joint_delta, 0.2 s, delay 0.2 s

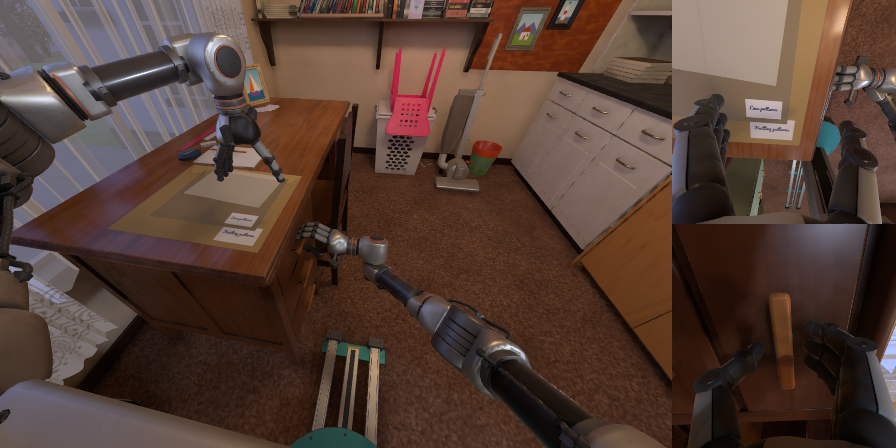R joints 46 -5 -67 37 -30 52 64, 612 214 66, -1 100 -1, 0 1 100, 45, tips 0 -32 145, 23 30 146, 0 30 146, -23 30 146. L joints 114 47 -103 79 -75 98 -59, 587 317 316, 0 0 -100, 0 -100 0, 126, tips 0 76 145, 23 -74 147, 0 -74 147, -23 -74 147. Torso joints 456. Base. Camera 131 15 612, 72 14 -68, 18 -98 0

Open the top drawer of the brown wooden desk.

R500500500500500500500486t500507500i500492500m500492500r500492500
